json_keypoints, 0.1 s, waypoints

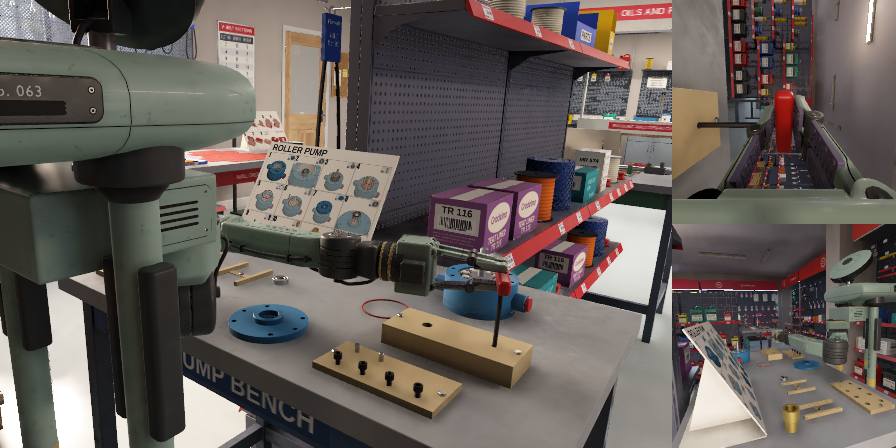R 589 -300 143, 33 -94 0, -1 0 100, 21. Base. Camera -161 -561 399, 78 58 -24, 61 -79 3
{"arm": {"points": [548.8, -186.9, 143.0, 588.8, -300.0, 122.7, 588.5, -300.1, 163.8]}, "base": [0.0, 0.0, 0.000]}

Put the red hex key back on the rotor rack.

{"arm": {"points": [548.0, -185.9, 141.0, 588.0, -299.1, 131.2, 587.8, -299.1, 151.2]}, "base": [-0.7, -0.2, 0.000]}
